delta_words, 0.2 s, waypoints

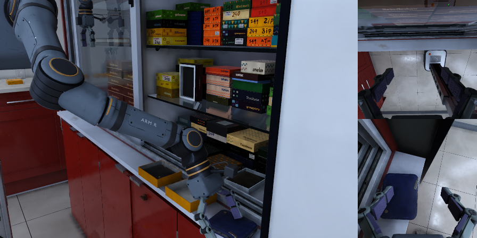R 116 435 595, 42 84 -34, -64 1 -77, 106. L -445 32 1464, 0 100 0, 59 0 -81, 106. Camera 459, 0 26 96, 100 0 0

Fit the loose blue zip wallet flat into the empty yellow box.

R left 1 up 17 away 23 tipaway 0 L right 0 tipaway 0
